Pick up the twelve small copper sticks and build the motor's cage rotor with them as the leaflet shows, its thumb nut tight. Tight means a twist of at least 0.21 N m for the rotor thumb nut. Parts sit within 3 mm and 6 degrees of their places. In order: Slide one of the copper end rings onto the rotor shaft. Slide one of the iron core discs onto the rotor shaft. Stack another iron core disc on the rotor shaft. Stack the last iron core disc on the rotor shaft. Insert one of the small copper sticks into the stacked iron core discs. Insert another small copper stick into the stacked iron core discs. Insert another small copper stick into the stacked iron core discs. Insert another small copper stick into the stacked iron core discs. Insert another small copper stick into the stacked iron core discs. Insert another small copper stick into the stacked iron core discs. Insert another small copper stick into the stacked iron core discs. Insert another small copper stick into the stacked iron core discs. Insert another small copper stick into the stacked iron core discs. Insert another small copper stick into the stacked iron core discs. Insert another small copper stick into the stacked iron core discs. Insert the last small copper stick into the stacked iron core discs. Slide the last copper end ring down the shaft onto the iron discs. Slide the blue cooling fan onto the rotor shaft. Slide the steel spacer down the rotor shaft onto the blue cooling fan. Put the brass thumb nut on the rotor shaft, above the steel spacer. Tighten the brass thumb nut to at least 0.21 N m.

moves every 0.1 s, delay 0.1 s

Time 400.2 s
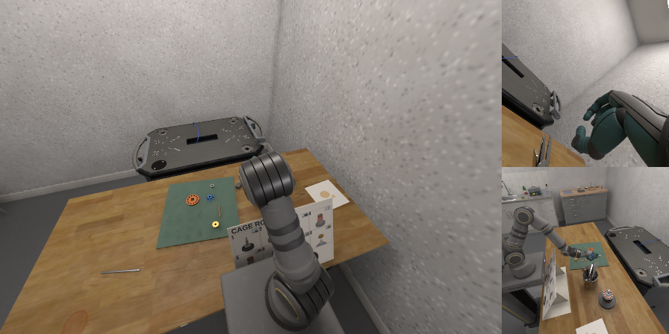C545 R502646393508578562507438578005t515527591i515552591m505536562e504561299

R474509480498524515500
R474512480498524514500
R474514480497524513500
R474517480497525513500
R474520479497525513500
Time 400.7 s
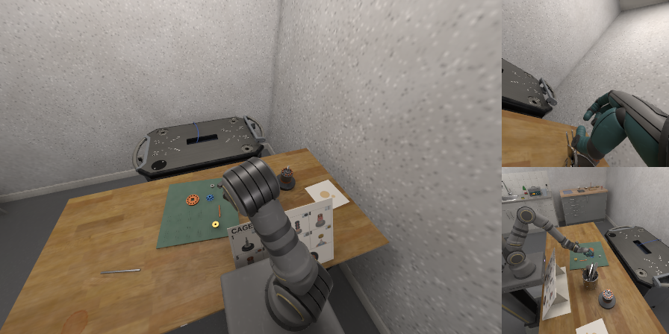C545 R492649385511581557542444572005t515527591i515552591m505536562e497563297

R474524478497524514500
R475527478497523516500
R476533477498522518500
R477538477498520519500
R476543474498519520500e480524506
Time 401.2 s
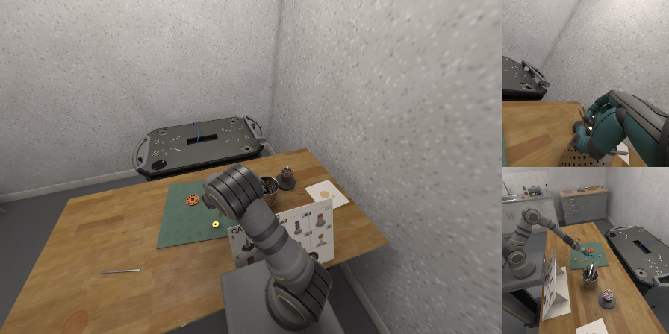C545 R482659377510585551571458556005t515527591i515552591m505536562e490570300

R473547470498519520500
R468549466498520519500
R464550462497521518500
R463548461496520517500
R464545461496519515500
